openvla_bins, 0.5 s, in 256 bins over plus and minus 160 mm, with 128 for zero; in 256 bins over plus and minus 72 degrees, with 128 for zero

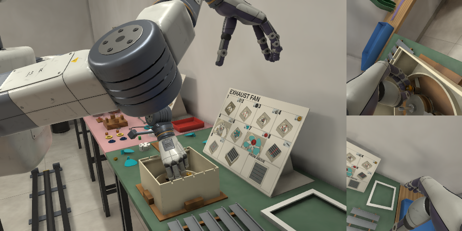R 161 -128 668, 8 95 29, 98 -13 14, 96, tips 15 -12 123, 21 106 124, 4 106 125, -13 107 122, -28 104 102. L 10 209 956, 30 91 29, -15 -26 95, 7, tips 14 -36 124, 24 -60 126, 6 -55 124, -10 -43 56, -22 -42 50. Base. Camera 1346, -8 -95 -29

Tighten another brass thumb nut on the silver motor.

128 128 128 128 128 128 255 128 128 128 128 128 128 128 128 128 128 128 128 128 128 128 127 128 128 118 84 125 62 127 142 131 129 118 130 128 117 129 128 131 131 128 129 130 128 128 128
